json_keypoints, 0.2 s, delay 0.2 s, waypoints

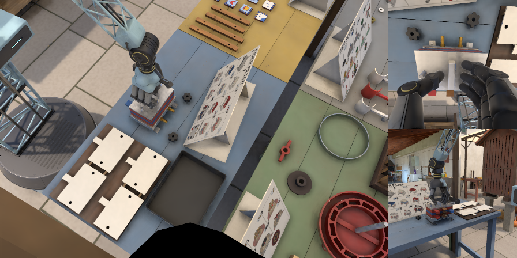R 691 245 135, 0 -5 -100, -8 -100 5, 35, tips 0 -30 175, 30 28 178, 0 28 178, -30 29 178. Base. Camera 1105 -264 1222, -16 38 -91, 89 45 3
{"arm": {"points": [691.0, 250.7, 254.4, 693.4, 272.8, 133.3, 688.7, 217.6, 135.8], "thumb": [0.0, -30.4, 175.4], "index": [30.3, 27.9, 177.7], "middle": [0.0, 28.4, 178.0], "ring": [-30.3, 28.7, 177.6]}, "base": [0.0, 0.0, 0.000]}

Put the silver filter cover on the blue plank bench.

{"arm": {"points": [691.5, 251.3, 253.4, 692.7, 267.8, 132.4, 689.4, 222.5, 134.8], "thumb": [0.0, -26.3, 175.4], "index": [30.3, 23.0, 177.7], "middle": [0.0, 21.8, 178.0], "ring": [-30.3, 23.8, 177.6]}, "base": [-0.1, 0.0, 0.000]}
